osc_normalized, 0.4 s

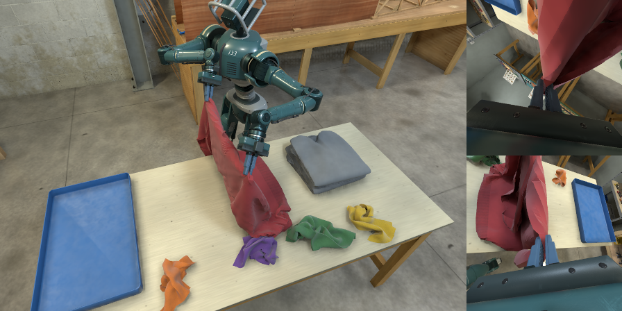R 343 161 1178, 47 48 -74, 88 -15 46, 6. L 488 644 1174, 64 46 -62, -77 43 -48, 6. Base. Camera 947 1166 1938, -43 -57 -70, -80 60 0

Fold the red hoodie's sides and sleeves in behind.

[-0.127, 0.040, 0.000, 0.000, 0.000, 0.000, 0.88, -0.126, 0.036, 0.001, 0.000, 0.000, 0.000, 0.90, 0.135, -0.041, 0.000]
